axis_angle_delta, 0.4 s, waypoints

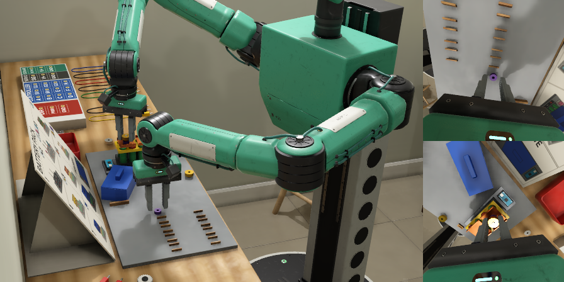R 539 -249 956, 0 1 -100, 61 -79 -1, 22. L 592 -3 886, 0 0 -100, 95 -31 0, 28. Camera 1294 1138 1767, -53 -71 -46, -81 59 3

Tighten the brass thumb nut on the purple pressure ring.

right position: 0.0 0.0 0.0; rotation: 0.43 -0.61 0.67 0.1; gripper: 3.6
left position: 0.0 0.0 0.0
